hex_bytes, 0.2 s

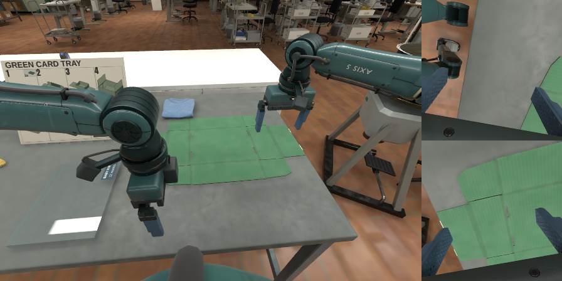R 197 330 440, -1 100 7, -100 0 -10, 110. L -103 349 208, 0 100 0, -10 0 100, 110. Base. Head -6 41. Camera 491, 0 66 75, 100 0 0

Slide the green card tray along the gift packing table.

68789694880B7E5800000800800800800800800000800800800800800
